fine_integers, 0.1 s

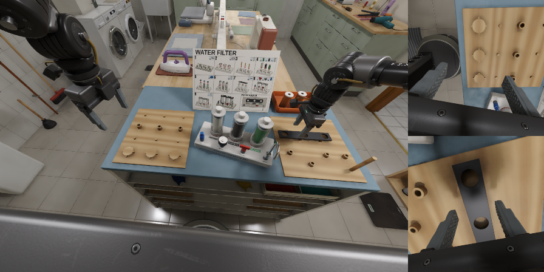R 582 -388 947, 0 0 -100, 100 1 0, 60. L 419 310 1141, 0 0 -100, 97 -24 0, 88. Camera 124 6 1464, 59 5 -80, 9 -100 0
58180,-38773,94729,22147,22272,-9,5982,41937,30998,114127,-24742,-19285,-14,8826

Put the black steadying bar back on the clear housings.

58195,-38774,92911,22086,22318,-3,5982,41947,31000,114138,-24742,-19285,-15,8826
